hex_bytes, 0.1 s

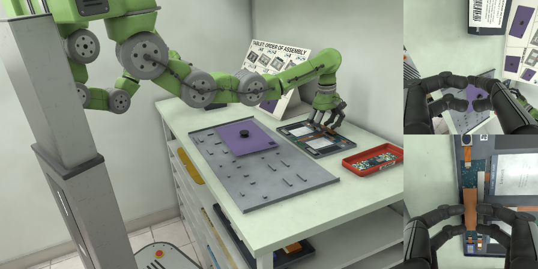R 395 525 978, 5 100 2, -95 5 -31, 14, tips 18 -15 130, 18 15 130, -18 15 131, -18 -15 131. L -113 362 1244, 49 87 -1, 86 -48 19, 0, tips 0 0 147, 18 -11 108, -18 -11 108, -18 11 109. Base. Camera 540, -6 45 89, 99 12 0

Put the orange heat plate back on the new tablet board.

7FD80280D800800800FFF800800800800800800800800800800800800800800800800800800FFF800800800800800800800800800800800800800800800
